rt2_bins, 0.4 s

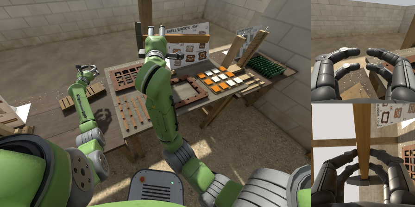R 565 52 1224, 100 6 -1, -1 1 -100, 19, tips 18 -16 145, 18 19 146, -18 18 146, -18 -14 145. L 734 538 937, 98 18 -9, 18 -98 0, 11, tips 18 14 131, 18 -14 130, -18 -14 131, -18 14 131. Base. Head 6 53. Camera 108 10 1411, 60 6 -80, 10 -99 0

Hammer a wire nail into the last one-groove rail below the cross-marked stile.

0 128 128 128 128 128 128 248 128 128 128 128 128 128 128 128 128 128 127 129 116 128 57 126 131 137 231 128 128 128 128 128 128 128 128 128 128 128 128 128 128 128 128 128
